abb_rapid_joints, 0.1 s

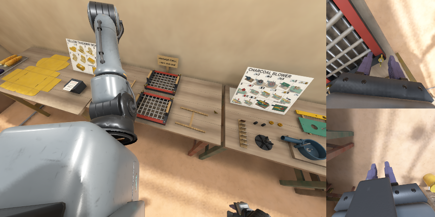R joints 59 11 -80 43 -69 -23 115, 554 -130 771, 0 -1 -100, 0 -100 1, 24. L joints 13 115 -116 127 11 -12 -168, -43 511 877, 0 1 -100, -90 -43 0, 44. Torso joints 487. Base. Head 85 58. Camera 166 69 1606, 5 53 -85, 100 -9 0
T_ROB_R: MoveAbsJ [58.7,10.6,-79.5,42.7,-68.7,-23.4,114.8], vmax, fine, tool0;
T_ROB_R: g_MoveTo 23.9;
T_ROB_L: MoveAbsJ [13.3,114.9,-116.5,127.0,11.2,-12.5,-167.9], vmax, fine, tool0;
T_ROB_L: g_MoveTo 44.2;
Set_torso [486.8];
Set_base [0.0,0.0,0.0];
Set_head [84.9,57.9];

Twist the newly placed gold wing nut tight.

T_ROB_L: MoveAbsJ [13.6,114.9,-116.9,127.0,11.2,-12.4,-164.0], vmax, fine, tool0;
